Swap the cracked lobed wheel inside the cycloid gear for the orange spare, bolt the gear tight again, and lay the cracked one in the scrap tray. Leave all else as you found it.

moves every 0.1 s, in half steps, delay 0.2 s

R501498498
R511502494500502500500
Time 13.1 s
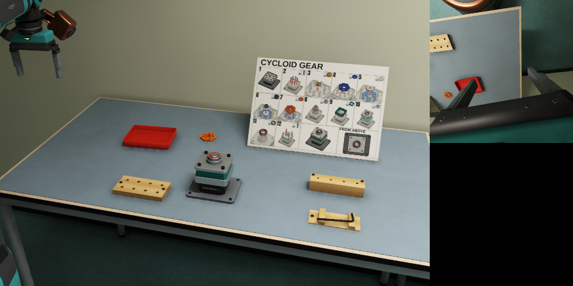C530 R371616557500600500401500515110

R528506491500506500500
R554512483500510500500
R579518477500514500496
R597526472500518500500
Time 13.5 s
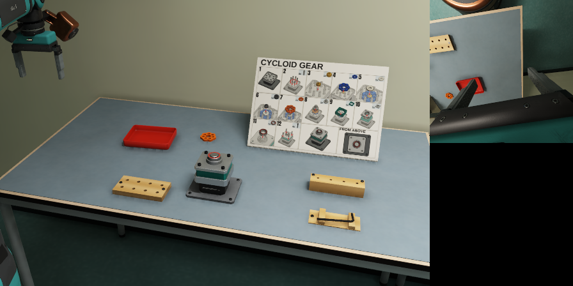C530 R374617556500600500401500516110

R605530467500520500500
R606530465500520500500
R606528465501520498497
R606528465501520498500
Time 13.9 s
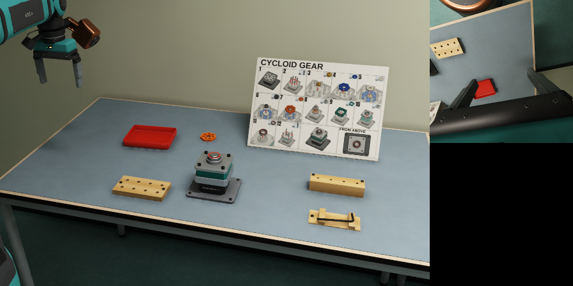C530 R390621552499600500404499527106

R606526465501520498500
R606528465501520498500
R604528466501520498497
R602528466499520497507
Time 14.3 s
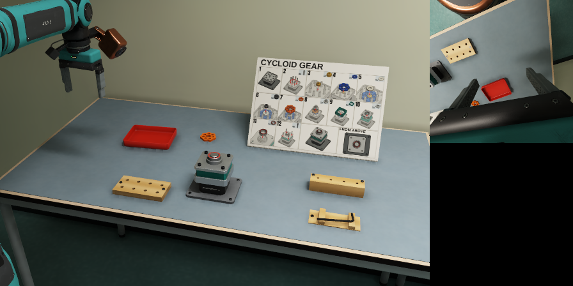C530 R407627546499600500407499538103

R600528465499520497496
R600528465499522497500
R599530467501522498495
R599532467500524500500
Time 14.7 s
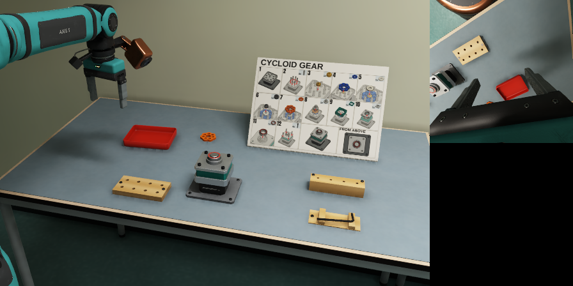C530 R425632541500600500413500549096

R601532467500524500496
R602534466499524497500
R604534466499524497497
R605534465499524497500
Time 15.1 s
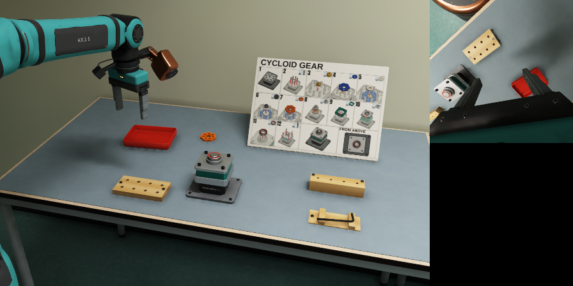C530 R442637536499600500420499560089

R605534465501524498496
R603532464501524498500
R600532465499524497500
R589528469499522497500
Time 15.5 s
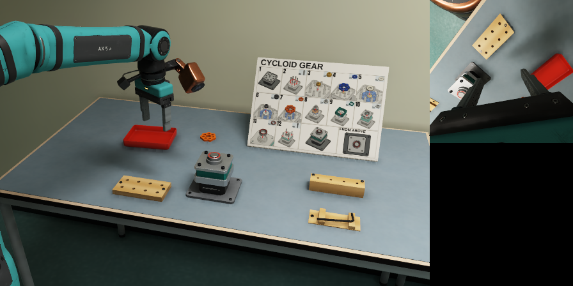C530 R460643530499600500430499571082

R575524475498518499500
R550514481500512500500
R527506490500506500503
R509500495
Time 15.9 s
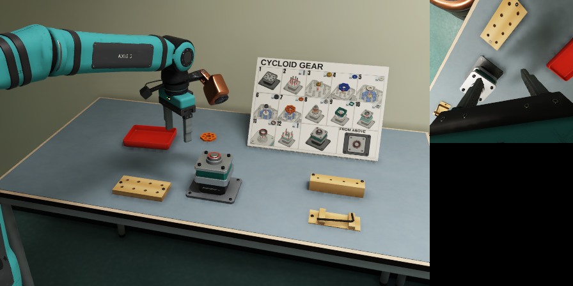C530 R474648525499600500439500579082

hold
R498498499499500497495
hold
hold
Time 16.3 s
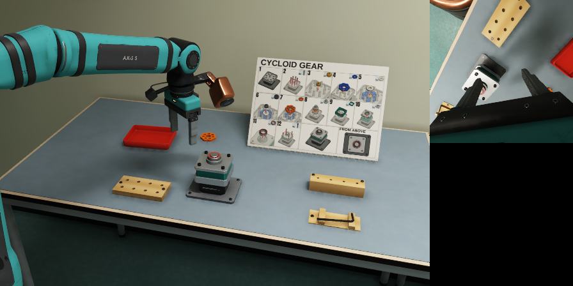C530 R477649524499600500440499580085

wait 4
R496494498
hold
hold
hold
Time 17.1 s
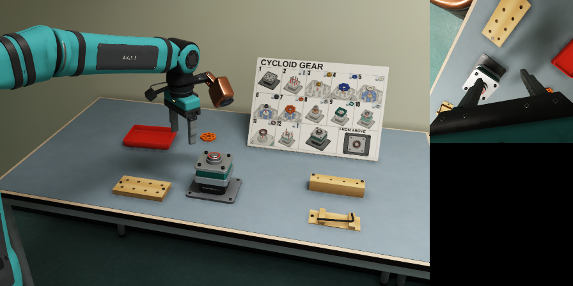C530 R477649525500600500440500580080

R501498498500502500497
R514498493500504500500
R535500487500510500494
R560500479500516500500
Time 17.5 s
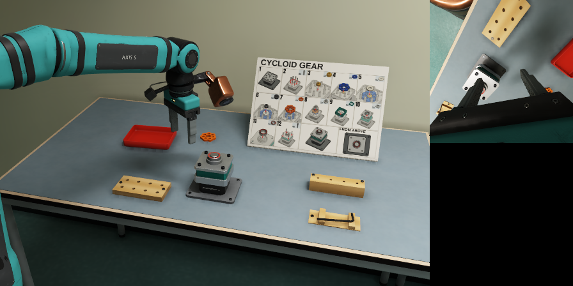C530 R476649524500600500440500580076

R581500473500522500495
R593502470500526500500
R598502468500528500493
R598502468501528498500
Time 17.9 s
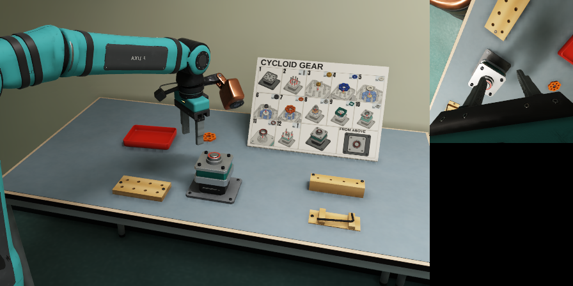C530 R485649522500600500447500585066

R597504467501526498495
R597504467501526498500
R597504467498526499497
R583502472498522499500
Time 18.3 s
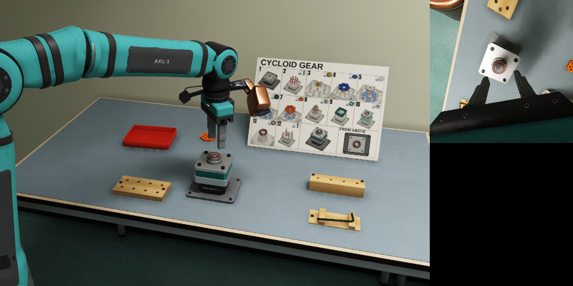C530 R502650517500600500461499592054

R563500478498518499500
R535498485
hold
R504498495501502498500
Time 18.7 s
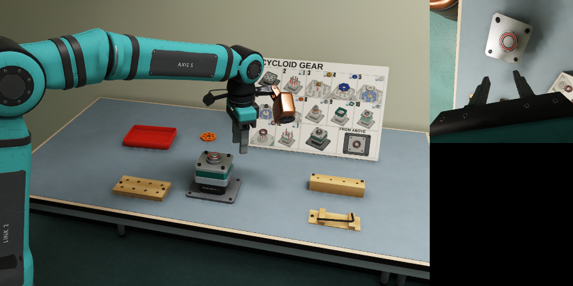C530 R517651513499600500474500597051

hold
hold
hold
R513498491503502499497
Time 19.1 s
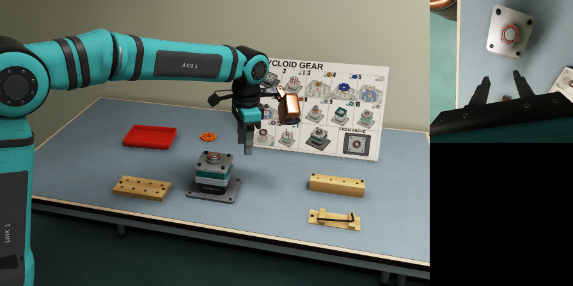C530 R519651511500600500477500597051

R532500479506506501492
R559506463513510501500
R578510450517514501496
R592510443521514503500
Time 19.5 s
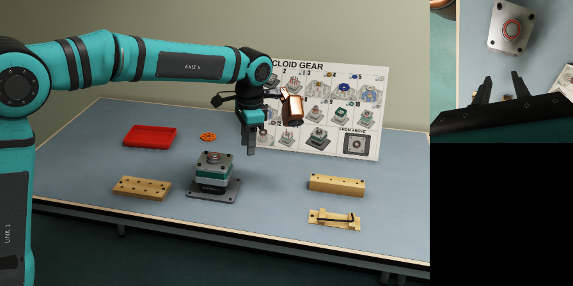C530 R522651510500600502478498598043

R596510441521516503495
R598510442521516503500
R598510442520516500496
R597510439520516500500
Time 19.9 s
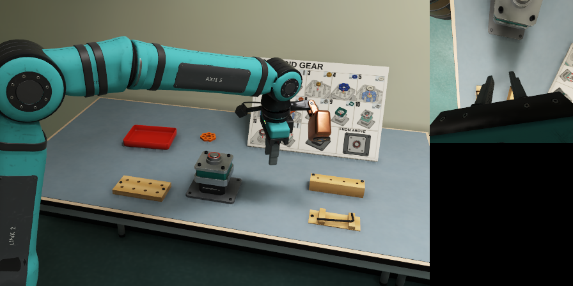C530 R538654501498599514487486598034

R595516438522516501497
R590526438522516499500
R584538437522514499500
R578544437523512497500
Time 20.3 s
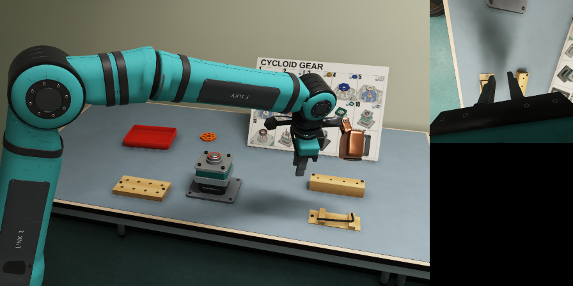C530 R554656491499597526497474597027

R576546436523512497495
R577544434525512498500
R576542436523512497500
R566536442521510498500
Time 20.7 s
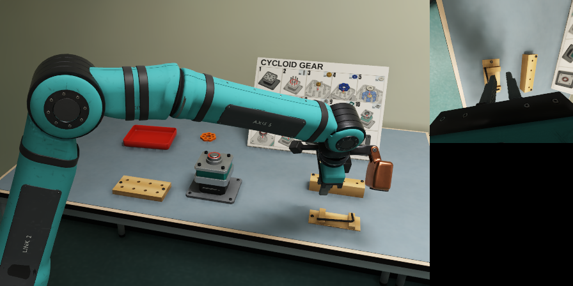C530 R568664480502592539503461592022

R550524455516508499500
R529512471
R514502484505504498503
R503498495501502498500
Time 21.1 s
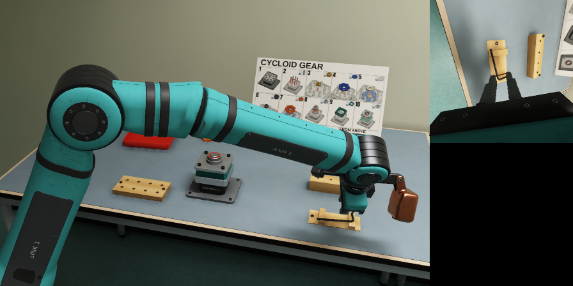C530 R579670471504587549508451587022

R499498497500502500495
R498498499500500500500
hold
hold
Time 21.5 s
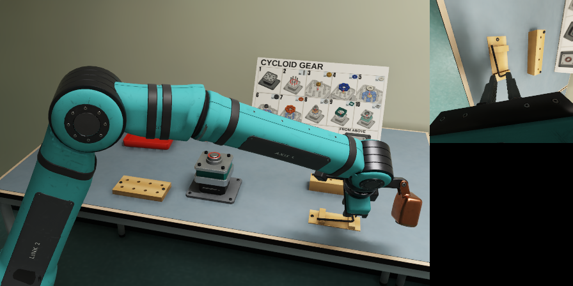C530 R580671470505587550509450586020

hold
R494504499
R490514502500502500496
R486528507
R482538511500504500494
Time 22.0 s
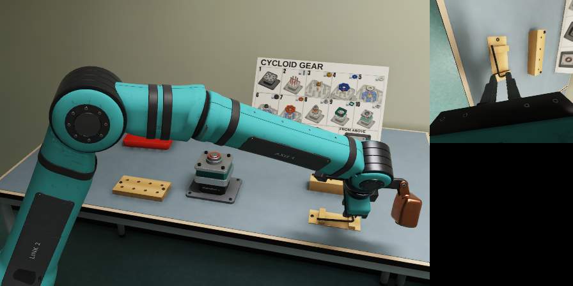C530 R580671471505587550509450586020

R481542513
R483540514
R488532512500502500500
R495526511
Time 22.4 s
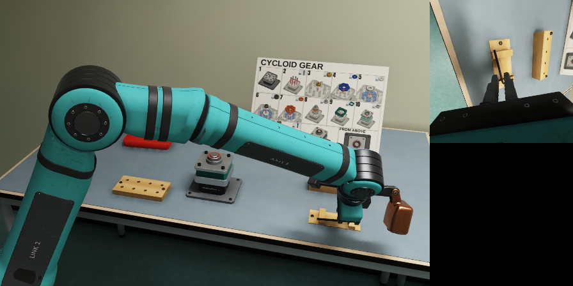C530 R577678473506587550511450586013

R498520510
R498516508
R499512506
R499508506
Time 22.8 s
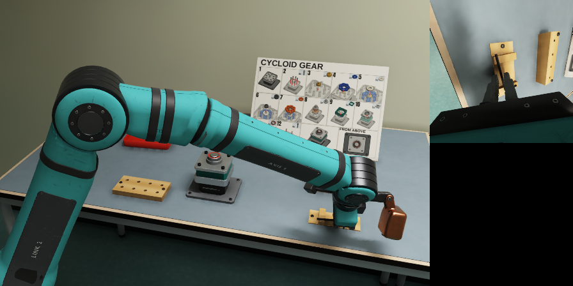C530 R577683475506587550511450586013

hold
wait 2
R497498501500500500503
R499500502500500500496
hold
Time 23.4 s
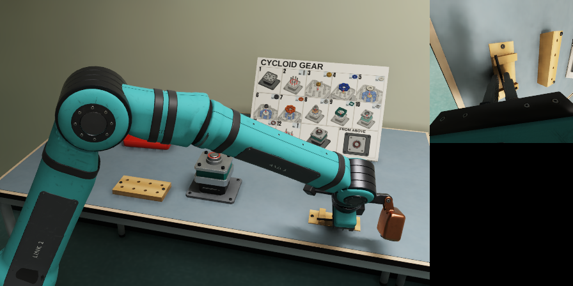C530 R577685476506587550511450586013

R499500502501500498492
hold
hold
R497500501500500500500
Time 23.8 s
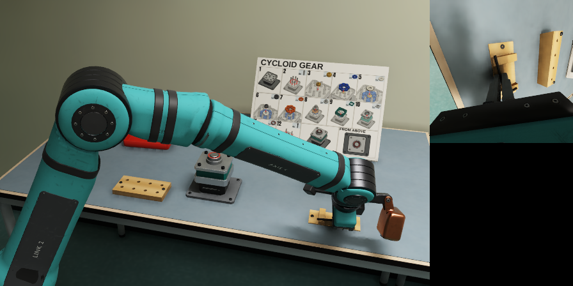C530 R577685476506587549511450586005

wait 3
R498500499
hold
hold
R498490499
R498480499
R498462499
R498448499
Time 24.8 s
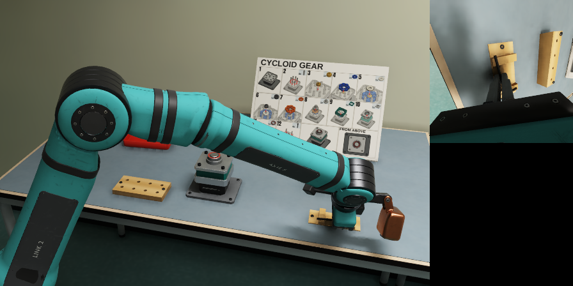C530 R577684476506587549511450586004

R497446501495496497500
R498452504489492495500
R498460508483488490500
R499468511475484486500
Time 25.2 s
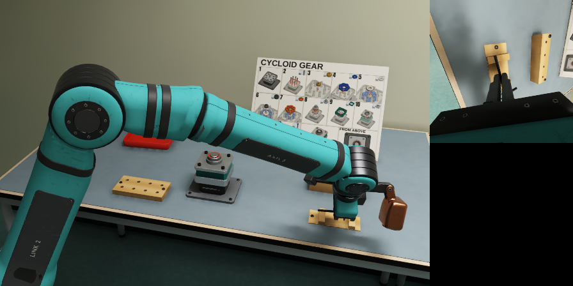C530 R577677476507587548510451587004

R500470513472482485500
R502472514470480484500
R502472514468480483500
R503472512468480483500
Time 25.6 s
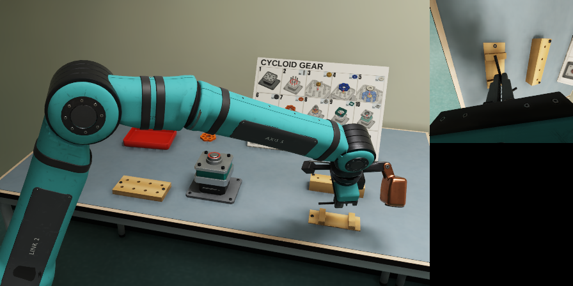C530 R577672478509593536498464593004

R502470514468482483500
R502472514470482484500
R501470516470480484500
R501470516470480484500
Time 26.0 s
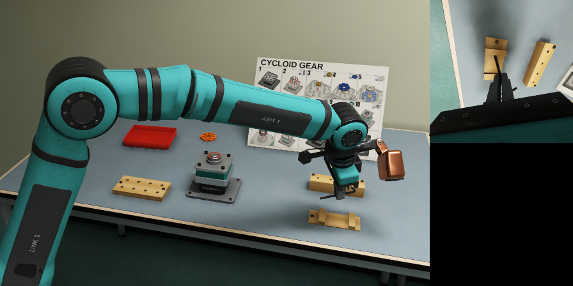C530 R578668481515597520485482597004

R499476517468480483500
R496486518468480483500
R495492520468480483500
R495496520469480486500
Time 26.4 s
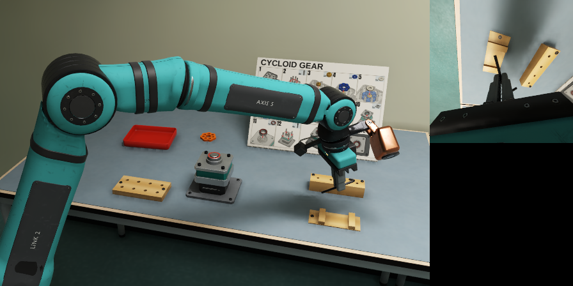C530 R578664484523597505473502596004

R494494522470482484500
R494494522468480483500
R494492523468480483500
R494494523468480483500
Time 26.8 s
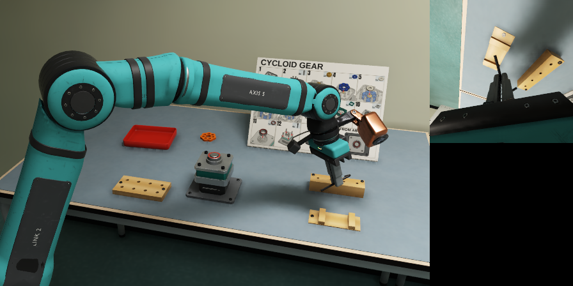C530 R577663488532594490463522590004

R494494522470482484500
R494496522470480484500
R494494522470480484500
R494494523468480483500
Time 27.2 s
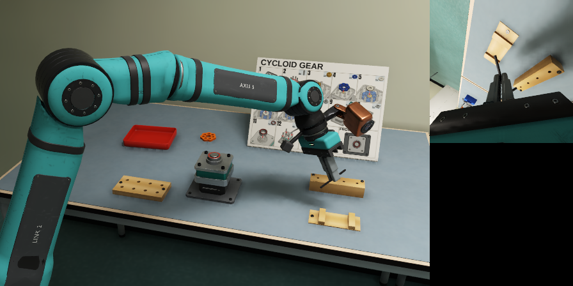C530 R577663492543588478456542580004

R494492523468480483500
R493494525468480483500
R495494526470480484500
R495494526470480484500
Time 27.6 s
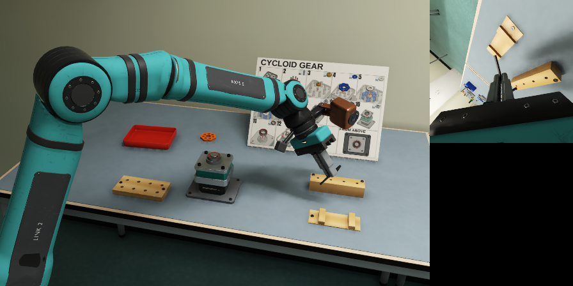C530 R576662496554578468452560564004

R498502523470480484500
R501512522468480483500
R503520521468482483500
R505524522470482484500
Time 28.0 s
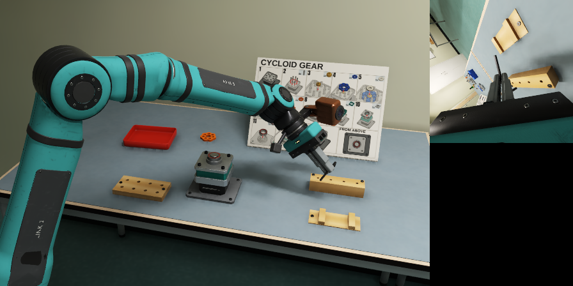C530 R576663500565566462452574547004

R504520520475484486500
R504516515481486489500
R500508509487492494500
R500502504
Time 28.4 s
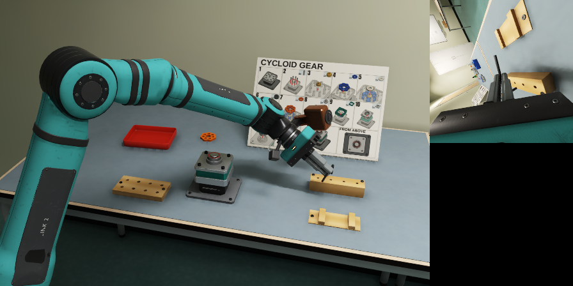C530 R577667504574553459455585528004

hold
hold
R499498497
R499500497
R499504497
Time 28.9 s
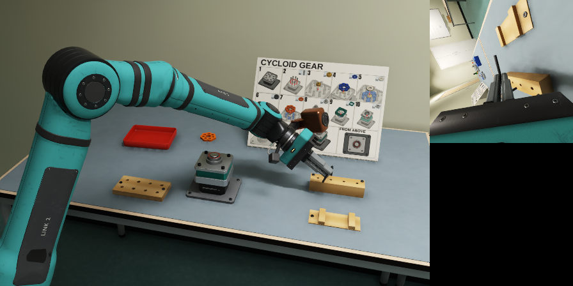C530 R577668505576550459456586524004

R498506499
R496508498
R497508497
R499506497
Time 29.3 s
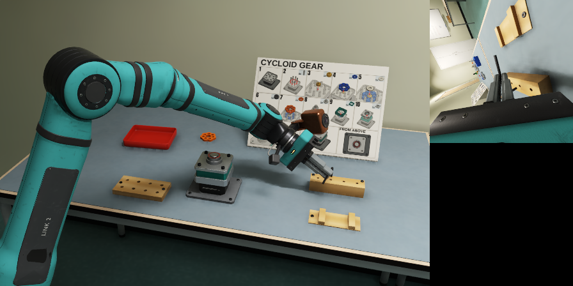C530 R577669505576550459456586524004

R499504497
R498502499
hold
hold
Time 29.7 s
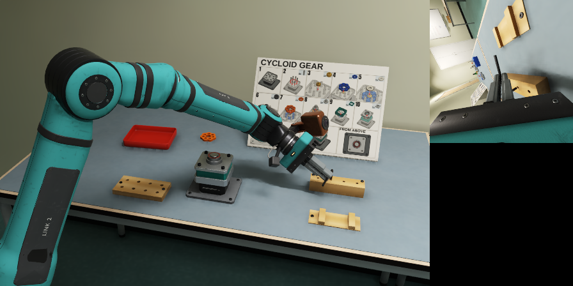C530 R577671505576550459456586524004

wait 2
R496498500
hold
R496500500
R498502499
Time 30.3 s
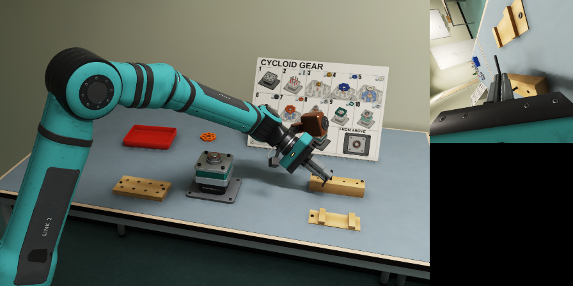C530 R577671505576550459456586524004

hold
R499504497
R499504497
hold
